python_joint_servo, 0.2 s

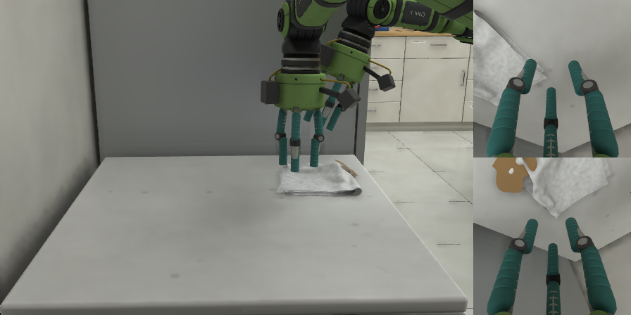R joints 94 0 -84 74 -94 76 -143, 522 143 957, 21 31 -93, -63 77 11, 41. L joints -47 133 38 103 114 -74 69, 458 297 924, -6 8 -100, -50 86 10, 47. Torso joints 651. Camera -81 1005 1199, 66 -69 -29, -72 -69 0
right.servo_j([1.647, 0.001, -1.468, 1.287, -1.647, 1.329, -2.504])
right.gripper.move(0.041)
left.servo_j([-0.815, 2.329, 0.656, 1.791, 1.987, -1.283, 1.197])
left.gripper.move(0.047)
torso.move(0.651)

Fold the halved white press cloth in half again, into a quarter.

right.servo_j([1.698, 0.156, -1.437, 1.613, -1.632, 1.450, -2.332])
left.servo_j([-0.650, 2.139, 0.642, 1.910, 1.966, -1.346, 1.059])
